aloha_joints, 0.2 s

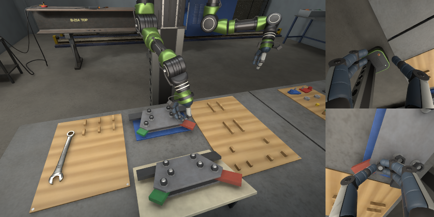R joints -7 9 73 16 -47 154, 566 -138 53, -3 -1 -100, -90 -44 3, 8, tips 0 -14 144, 12 10 145, -12 12 145. L joints 52 -6 108 40 -98 101, 349 452 164, -1 0 -100, 83 -56 0, 55, tips 0 37 146, 12 -35 146, -12 -36 146. Torso joints 843. Base. Camera 1048 -387 537, -73 24 -63, 29 96 4
[0.913, -0.101, 1.888, 0.701, -1.702, 1.756, 0.44, 0.000, 0.037, 0.146, 0.012, -0.035, 0.146, -0.012, -0.036, 0.146, -0.123, 0.160, 1.272, 0.284, -0.814, 2.685, 0.06, 0.000, -0.014, 0.144, 0.012, 0.010, 0.145, -0.012, 0.012, 0.145, 0.843, 0.000, 0.000, 0.000]

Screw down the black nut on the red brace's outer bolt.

[0.913, -0.102, 1.889, 0.701, -1.702, 1.755, 0.44, 0.000, 0.037, 0.146, 0.012, -0.035, 0.146, -0.012, -0.036, 0.146, -0.123, 0.155, 1.282, 0.279, -0.817, 2.688, 0.00, 0.000, -0.003, 0.140, 0.012, 0.005, 0.143, -0.012, 0.004, 0.142, 0.843, 0.000, 0.000, 0.001]
